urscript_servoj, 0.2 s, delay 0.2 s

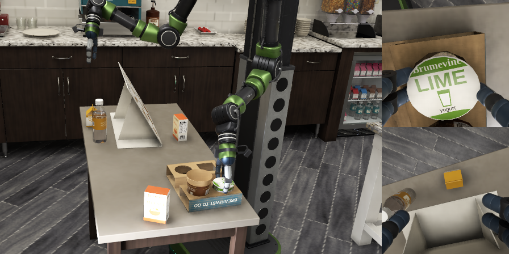R joints 25 19 99 45 -107 105, 565 -359 326, 9 0 -100, -41 -91 -4, 79, tips 0 -48 146, 12 48 147, -12 47 147. L joints 30 -14 93 -31 -50 -128, 342 422 66, 0 0 -100, 36 93 0, 62, tips 0 38 145, 12 -40 147, -12 -41 147. Torso joints 823. Base. Camera 1110 1503 811, -46 -80 -38, -88 48 6
servoj([0.4349, 0.3300, 1.7217, 0.7775, -1.8654, 1.8383]) # right
rq_move(96) # right
set_thumb([0.000, -0.048, 0.146]) # right
set_index([0.012, 0.048, 0.147]) # right
set_middle([-0.012, 0.047, 0.147]) # right
servoj([0.5285, -0.2531, 1.6309, -0.5419, -0.8731, -2.2255]) # left
rq_move(130) # left
set_thumb([0.000, 0.038, 0.145]) # left
set_index([0.012, -0.040, 0.147]) # left
set_middle([-0.012, -0.041, 0.147]) # left
set_torso([0.823])
set_base([0.000, 0.000, 0.0000])

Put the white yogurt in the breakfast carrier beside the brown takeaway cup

set_middle([-0.012, 0.048, 0.147]) # right
servoj([0.5278, -0.2534, 1.6286, -0.5445, -0.8717, -2.2229]) # left
rq_move(105) # left
set_thumb([0.000, 0.046, 0.145]) # left
set_index([0.012, -0.046, 0.147]) # left
set_middle([-0.012, -0.046, 0.147]) # left
